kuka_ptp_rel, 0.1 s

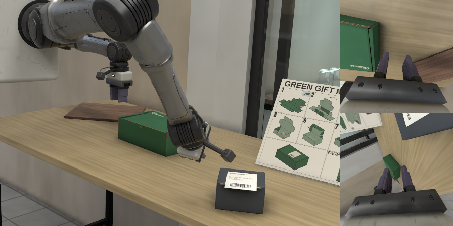R joints 5 104 -60 113 44 28 -59, 347 -479 134, 67 54 -51, -48 -22 -85, 26. L joints 72 41 -89 118 73 -87 88, 431 146 135, 0 0 -100, -18 98 0, 35. Torso joints 350. Base. Camera -423 -1490 532, 54 81 -24, 84 -54 4

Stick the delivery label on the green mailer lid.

R: PTP_REL {A1 0.95, A2 -1.42, A3 -2.35, A4 -5.46, A5 -2.32, A6 7.26, A7 1.14}
L: PTP_REL {A1 -0.09, A2 -0.01, A3 -0.06, A4 0.01, A5 -0.10, A6 0.06, A7 0.04}
